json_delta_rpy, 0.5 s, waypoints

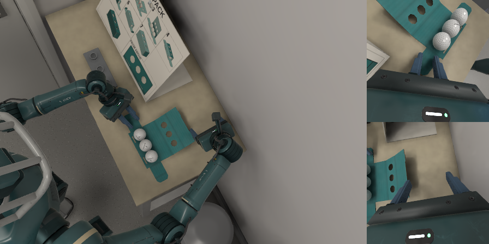R 619 -192 64, 26 59 -77, 95 -29 10, 87. L 464 5 17, 9 -65 -75, -99 -14 0, 26. Base. Camera 181 -340 1478, 27 14 -95, 68 -73 8

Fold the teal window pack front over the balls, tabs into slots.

{"right": {"position": {"x": 14.0, "y": -3.3, "z": -38.0}, "rotation": {"roll": 0.0, "pitch": 0.2, "yaw": 0.6}, "grip": 0.80}, "left": {"position": {"x": -0.1, "y": 0.0, "z": -13.9}, "rotation": {"roll": 1.1, "pitch": 0.4, "yaw": 0.4}}, "base": {"forward": 0.0, "left": 0.5, "turn_left": 0.0}}
